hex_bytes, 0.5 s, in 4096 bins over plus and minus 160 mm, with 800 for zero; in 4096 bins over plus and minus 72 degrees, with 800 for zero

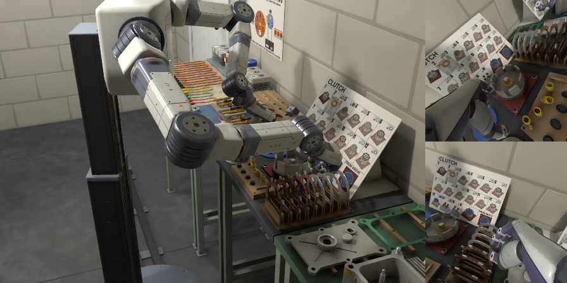R 287 710 1174, -13 92 37, 95 0 32, 10, tips 15 35 124, 24 59 126, 6 59 125, -10 40 66, -21 39 59. L 166 778 1491, 1 100 -9, -99 2 16, 50, tips 15 -2 124, 15 -91 125, 7 -43 74, -9 -40 66, -21 -39 59. Base. Camera 1746, -1 46 89, 100 2 0

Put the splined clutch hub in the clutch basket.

800800800800800800E6D800800800800800800800800800800800800800800800681B7C84E7CB793A057C0800800800800800800800800800800800800800800800800800800
